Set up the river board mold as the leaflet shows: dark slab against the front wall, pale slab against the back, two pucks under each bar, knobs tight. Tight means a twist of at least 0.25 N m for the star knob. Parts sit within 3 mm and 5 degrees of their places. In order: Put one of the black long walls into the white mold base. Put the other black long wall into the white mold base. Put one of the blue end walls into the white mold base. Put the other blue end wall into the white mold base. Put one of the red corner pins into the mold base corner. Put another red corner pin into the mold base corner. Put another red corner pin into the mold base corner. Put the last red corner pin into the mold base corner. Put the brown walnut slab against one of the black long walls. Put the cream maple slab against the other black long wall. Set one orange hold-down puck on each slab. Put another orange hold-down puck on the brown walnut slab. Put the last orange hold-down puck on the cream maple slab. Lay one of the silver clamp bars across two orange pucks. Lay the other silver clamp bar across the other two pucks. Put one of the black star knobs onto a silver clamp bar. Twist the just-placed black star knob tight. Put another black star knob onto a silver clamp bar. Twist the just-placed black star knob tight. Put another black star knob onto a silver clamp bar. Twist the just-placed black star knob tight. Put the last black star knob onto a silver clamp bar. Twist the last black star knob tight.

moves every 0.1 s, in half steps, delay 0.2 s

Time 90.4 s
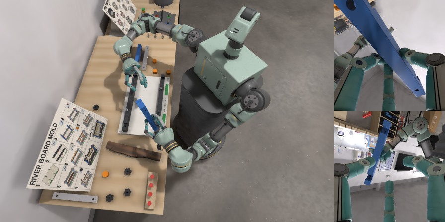C564 R463681378544531415589474537055t500464646i531518647m469518646e469673491 L482681329445506583417508444015t500528646i505493643m492494643e551731308

R483512609538506513500 L494504506484488475500t500468482m505520491
R482514611538506513500 L492504507482486475500
R482516611538508513500 L492504507483486473500t500465479i488525484m508522488
R481518612540508514500 L492504507483486473500t500464478i487526482m510523487
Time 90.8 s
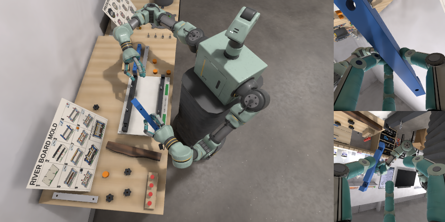C564 R460685397537552423593474527055t500464646i531518647m469518646e477665501 L480682330441520579422513439015t500528646i505493643m492494643e550728304

R481518612540508514500 L492502507483486473500i488526483m509523487
R479514611540506514500 L492502507483486473500e489454453
R480514610540506514500 L492502507483486473500
R481514608540508514500 L492504507481486472500e492442443
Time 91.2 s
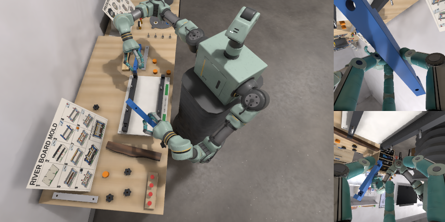C564 R456689416528570435596477517055t500464646i531518647m469518646e484659507 L478684331440537571430518431015t500528646i505494643m492494643e548723298

R483516609540508514500 L492504507481486472500e490436447
R483516609540508514500 L490504506481484472500e488430446
R483516609540506514500 L490504506483484473500e483428455
R483516609540508514500 L489504508483486473500e480426460
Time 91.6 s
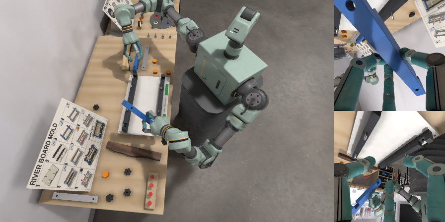C564 R453692432521583449598481509055t500464646i531518647m469518646e491656512 L476685332442552563438521425015t500528646i505494643m492494643e546714290

R484516611540508514500 L489504508483486473500t500465479i491525486m506522490e478422465
R484518611540508514500 L489504508483486473500i490525485m507522489e475418471
R482518611540508514500 L490504506483486473500i491525485m506522489e474416477
R483526600540508514500e520486509 L492502507483486473500t500471485i495521490m502518493
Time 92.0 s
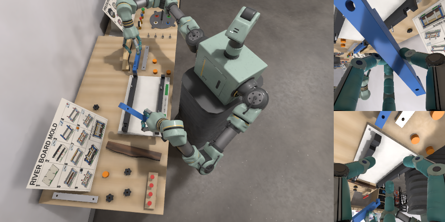C564 R449695454511595470599489500055t500464646i531518647m469518646e496652515 L474687334447568550450522417015t500528646i505494643m492494643e543702283

R483534591538506513500 L492502507483486473500t500472486i496520491m502517494e467418494
R489554571528504511500 L491504509483486473500
R494570554519502508500 L488506510481486472500t500470485e466418505
R499582531 L489504508481486472500
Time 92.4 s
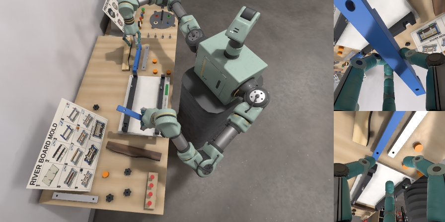C564 R445699470503599489600496494055t500464646i531518647m469518646e501649517 L472689334455580540459521411015t500528646i505494643m492494643e539688280

R501584516504502502500 L491504509481486472500
R503578504 L492504507483486473500e466430521
R504568497 L491504509483486473500
R505550496 L488502505483486473500
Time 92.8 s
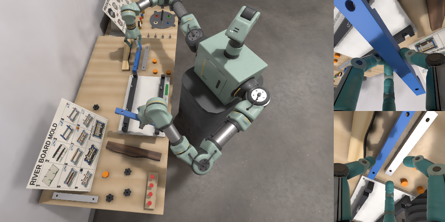C564 R444711479499600500600501493055t500464646i531518647m469518646e503649518 L470690336466590528469517406015t500528646i505494643m492494643e533676281

R506534497 L490502506483486473500
R505518498 L489504508482486475500
R504506500 L491508509482486475500e463440548
L490514510480486474500
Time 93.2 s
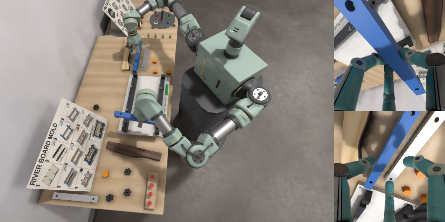C564 R444723479500600500600500492055t500464646i531518647m469518646e502650517 L468692337481597515481511402015t500528646i505494643m492494643e527665286

L490522510483486473500
L490534510488490480500
L490544510
L490556510
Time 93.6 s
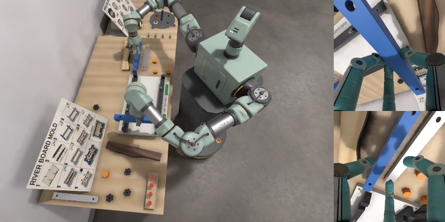C564 R444724479499600500600501492055t500464646i531518647m469518646e502651517 L466695338496600503490503401015t500528646i505494643m492494643e522656294

L490562510
L492564511
L491562509
L492556507
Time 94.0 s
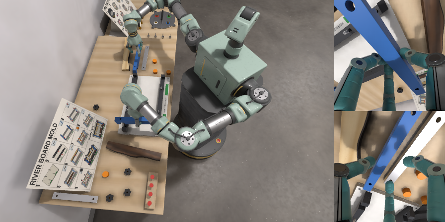C564 R444724479499600500600501492055t500464646i531518647m469518646e502651517 L464704340501600501492501400015t500528646i505494643m492494643e519660298

L493548505
L497536505
L501528503
L502518501
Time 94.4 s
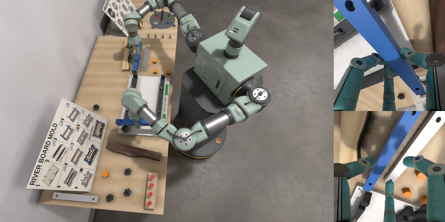C564 R444724479499600500600501492055t500464646i531518647m469518646e502651517 L462714341501600501492501400015t500528646i505494643m492494643e518667300

L502512501
hold
L502500501
hold
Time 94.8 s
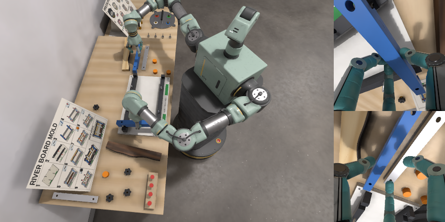C564 R444724479499600500600501492055t500464646i531518647m469518646e502651517 L462719342501600501492501400015t500528646i505494643m492494643e518670300

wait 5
L503494499
hold
hold
L505498498499500502500
L507502499500502504500
L508506498501504507500
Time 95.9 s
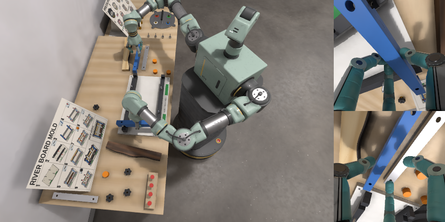C564 R444724479499600500600501492055t500464646i531518647m469518646e502651517 L461719342501600501492501400015t500528646i505494643m492494643e518671301

L508508498502504510500e508506486
L506506497502504510500
L505506498500504509500
hold
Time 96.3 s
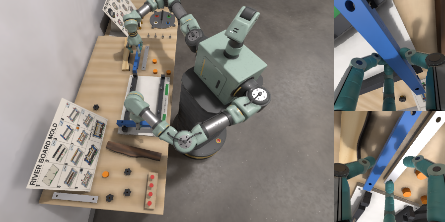C564 R444724479499600500600501492055t500464646i531518647m469518646e502651517 L462720342498600501491501400015t500528646i505494643m492494643e519672299

Lt500470484i497520492
L503496499
hold
hold
L504498497
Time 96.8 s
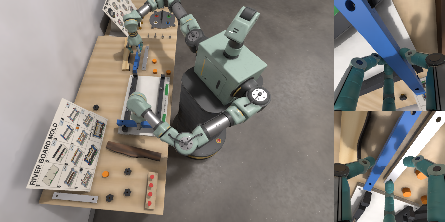C564 R444724479499600500600501492055t500464646i531518647m469518646e502651517 L462722341494600501489500401015t500528646i505494643m492494643e520673297

L504500497
L503504499
L504508500
L504510500
L504510500
L503508499
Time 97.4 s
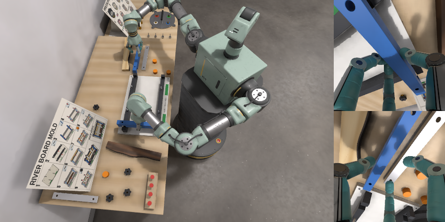C564 R444724479499600500600501492055t500464646i531518647m469518646e502651517 L462723341494600501489500401015t500528646i505494643m492494643e520673297

L500508500
L500506500
L503506499
L503506499
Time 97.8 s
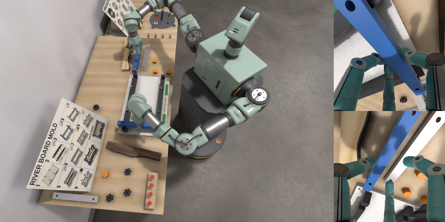C564 R444724479499600500600501492055t500464646i531518647m469518646e502651517 L462725341494600501489500401015t500528646i505493644m492494643e521675297

L504506497
hold
hold
hold
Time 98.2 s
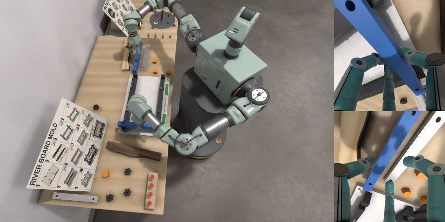C564 R444724479499600500600501492055t500464646i531518647m469518646e502651517 L462727341494600501489500401015t500528646i505493644m492494643e521676297

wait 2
L504496502503502499500
hold
L504496500503502499500
hold
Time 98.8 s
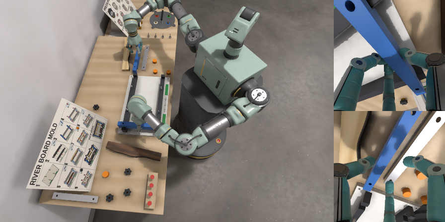C564 R444724479499600500600501492055t500464646i531518647m469518646e502651517 L462727341494600502489501401015t500528646i505493644m492494643e521676297

L503498499
L503500499
L503502499
hold
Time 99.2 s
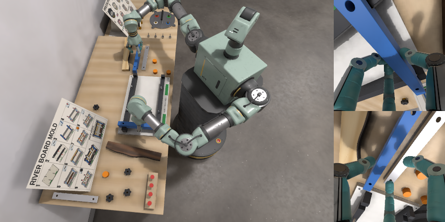C564 R444724479499600500600501492055t500464646i531518647m469518646e502651517 L462727341495600503488502401015t500528646i505493644m492494643e521677297

L503500499
L503500499
L503502499
hold
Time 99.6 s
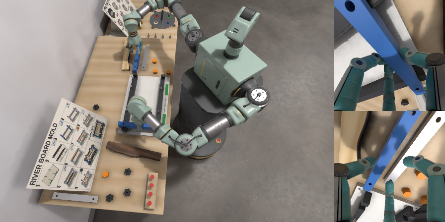C564 R444724479499600500600501492055t500464646i531518647m469518646e502651517 L462728341495600503488502401015t500528646i505493644m492494643e521677297

hold
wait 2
L505496498
L507494499
L509494500
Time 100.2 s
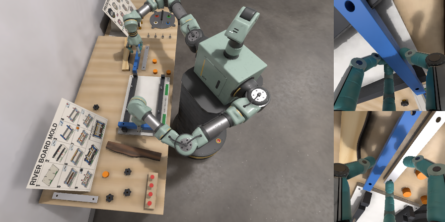C564 R444724479499600500600501492055t500464646i531518647m469518646e502651517 L462729341495600502488502401015t500528646i505493644m492494643e521678297

L507494499
hold
L505498498
L507498499499500502500
L507500499
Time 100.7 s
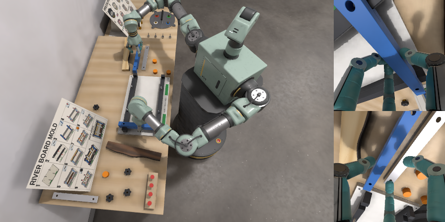C564 R444724479499600500600501492055t500464646i531518647m469518646e502651517 L462729341495600502488502401015t500528646i505493644m492494643e521678297

L507500499501500503500
L504502500501500503500m503517493
L504502500t500469483i495521490m505518492
L504504500t500466481i492523487m508520489
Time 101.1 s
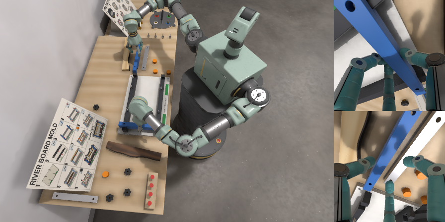C564 R444724479499600500600501492055t500464646i531518647m469518646e502651517 L463729341494600502488501401015t500528646i505493644m491494643e522678296

L504504500t500464479i489525484m511522486
L504506500i488526483m513522485
L504508500t500464478m512522485
L505510498i489526483
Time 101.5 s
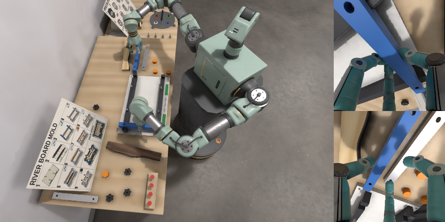C564 R444724479499600500600501492055t500464646i531518647m469518646e502651517 L463730341493600502488502401015t500528646i505493643m492494643e522679296

L507510499i490526484m511523485
L505496498
hold
hold
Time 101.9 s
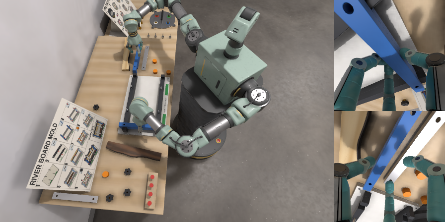C564 R444724479499600500600501492055t500464646i531518647m469518646e502651517 L462730341492600502488501401015t500528645i504494643m492494643e522679296

hold
Li491526485m510523486
hold
hold
L504496500
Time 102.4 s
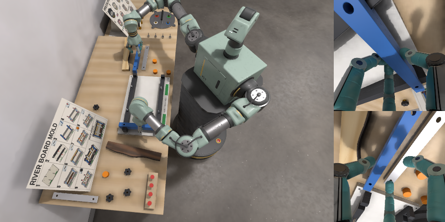C564 R444724479499600500600501492055t500464646i531518647m469518646e502651517 L462730341493600502488502401015t500528645i504494643m492494643e522679296

hold
L504496502
hold
hold
Lt500467482i495523489m507520490
Lt500469484i495522490m506519491
Lt500466481i492523487m509521488
Lt500464479i489525484m513522485
Lt500464478m512522485
Li490526484
Lm511523485
hold
Li491526485
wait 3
L502496501
hold
L499496502
hold
L497496501
Lt500467482i495523489m507520490
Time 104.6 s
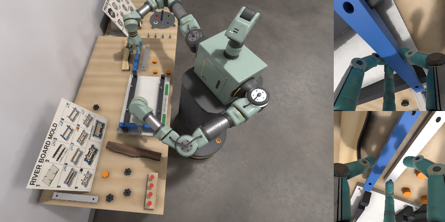C564 R444724479499600500600501492055t500464646i531518647m469518646e502651517 L462730341493600503488502401015t500528645i504494643m492494643e522679297

Lt500470485i497520491m505518492
Li496520491
Lt500468483i493522488m508520489
Lt500465480i490524485m512521486
Li490525485
Li491525485m511522486
Lt500464479i490526484m512522485
Lt500466481i493524487m508521488
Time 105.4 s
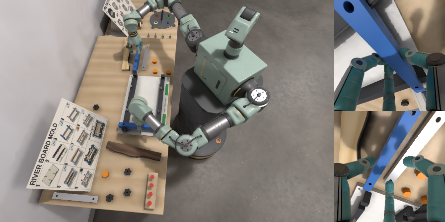C564 R444724479499600500600501492055t500464646i531518647m469518646e502651517 L462730342493600503488502401015t500528645i505494643m492494643e521679297

Lt500464478i490526484m511523485
hold
L504496500i491526485
L505496498
L507496499t500464479i492525486m509523487
Lt500470485i497521491m505518492
Lt500472487i498519493m503517493
L506498501
Lt500470485i498520492
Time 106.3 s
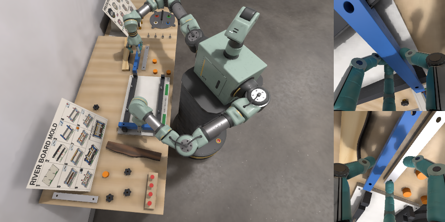C564 R444724479499600500600501492055t500464646i531518647m469518646e502651517 L462730341493600503488502401015t500528645i505494643m492494643e522679297

Lt500468483
Lt500469484
Lt500470485
L504494500
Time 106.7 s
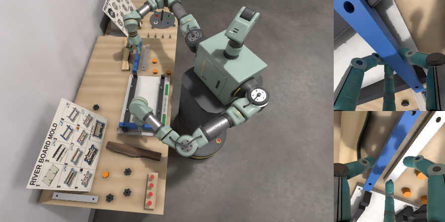C564 R444724479499600500600501492055t500464646i531518647m469518646e502651517 L462730342493600502488502401015t500528646i505494643m491494643e522679297

hold
L505494498
L505496498
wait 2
Lt500469484
hold
Lt500468483i496521491m506518491
Lt500465481i493523488m509520489
Lt500463479i490524485m512521486
Li488525483m514522484
Li489526483m513522484
Li490526484m512522485
Lt500466481i494524488m508521488
L503496499t500464478i491526484m512523485
